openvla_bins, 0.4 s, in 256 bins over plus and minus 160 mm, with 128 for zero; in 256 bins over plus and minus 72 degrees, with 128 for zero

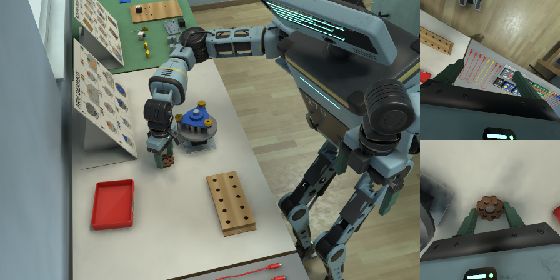R -153 63 1480, 4 73 68, -44 62 -64, 58. L 304 95 863, 3 72 69, 49 59 -64, 110. Base. Camera 1894, -4 -72 -69

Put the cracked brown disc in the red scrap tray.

115 116 94 129 120 127 112 128 128 128 128 128 128 255 128 128 128
